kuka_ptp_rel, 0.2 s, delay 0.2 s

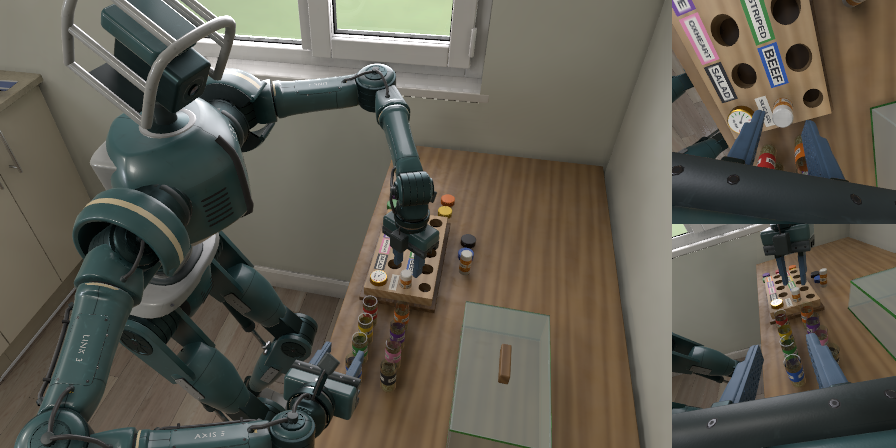R joints 39 77 -52 105 -31 59 -88, 405 -223 960, 8 94 -34, 100 -9 -1, 48. L joints 95 23 -102 91 -85 80 -53, 469 66 900, -2 1 -100, 86 -51 -2, 42. Torso joints 367. Base. Camera 578 -738 1752, -23 71 -67, 96 27 -5

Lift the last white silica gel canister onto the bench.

L: PTP_REL {A1 -1.45, A2 -0.27, A3 -0.77, A4 -0.44, A5 -1.31, A6 -1.27, A7 0.13}
L: GRIP(1.6)
